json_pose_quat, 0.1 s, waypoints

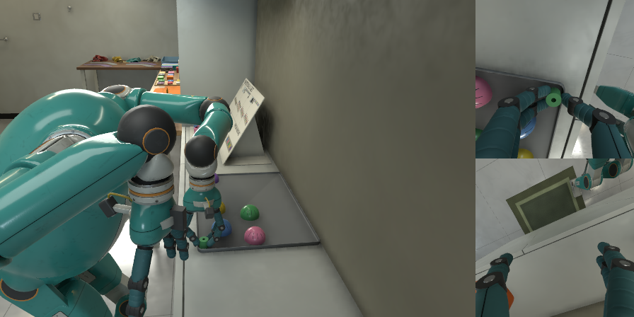R 250 -480 168, 0 0 -100, 36 93 0, 126, tips 0 -75 146, 12 74 147, -12 74 147. L 329 -184 27, 0 0 -100, -99 -12 0, 15, tips 0 17 146, 12 -14 147, -12 -16 147. Base. Camera 301 -908 543, 14 91 -38, 99 -14 2
{"right": {"position": [0.250, -0.480, 0.168], "rotation": [0.001, -0.184, -0.983, 0.001], "gripper": 0.126, "thumb": [0.000, -0.075, 0.146], "index": [0.012, 0.074, 0.147], "middle": [-0.012, 0.074, 0.147]}, "left": {"position": [0.329, -0.184, 0.027], "rotation": [0.001, 0.750, -0.662, 0.001], "gripper": 0.015, "thumb": [0.000, 0.017, 0.146], "index": [0.012, -0.014, 0.147], "middle": [-0.012, -0.016, 0.147]}, "base": [0.000, 0.000, 0.000]}

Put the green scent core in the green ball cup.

{"right": {"position": [0.249, -0.480, 0.168], "rotation": [0.000, -0.177, -0.984, 0.002]}, "left": {"position": [0.329, -0.182, 0.027], "rotation": [0.001, 0.750, -0.662, 0.000], "gripper": 0.000, "thumb": [0.000, 0.009, 0.143], "index": [0.012, -0.010, 0.144], "middle": [-0.012, -0.010, 0.144]}}
